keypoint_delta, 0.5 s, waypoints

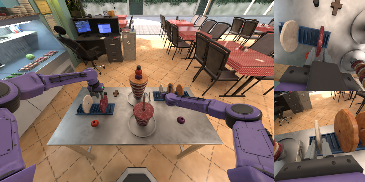R 241 608 591, -1 53 85, 100 0 1, 21. L -281 523 471, 0 100 8, 100 0 1, 29. Base. Head 0 45. Camera 718, 0 70 71, 100 0 0

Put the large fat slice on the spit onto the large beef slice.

R500500500513500501487500500 L500500500 B500500500
